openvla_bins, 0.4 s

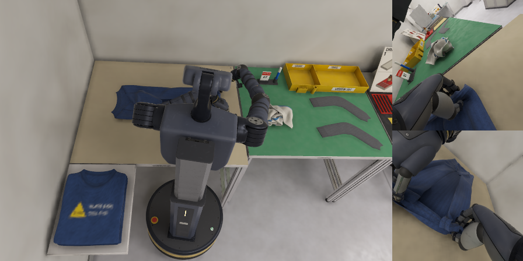R 136 -246 1791, -19 55 81, -98 -8 -18, 7, tips 16 39 122, 21 59 124, 4 63 124, -12 61 122, -28 62 110. L 143 -92 1687, -11 56 82, -99 -4 -11, 10, tips 15 -38 122, 21 -62 125, 4 -65 124, -13 -62 122, -27 -64 109. Base. Camera 1338, 9 -56 -82

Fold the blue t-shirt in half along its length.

125 128 128 127 127 129 0 128 130 128 127 127 128 128 127 128 128 127 128 128 127 128 125 129 128 128 130 127 0 128 125 127 128 130 127 128 130 128 128 129 128 128 129 128 128 128 128
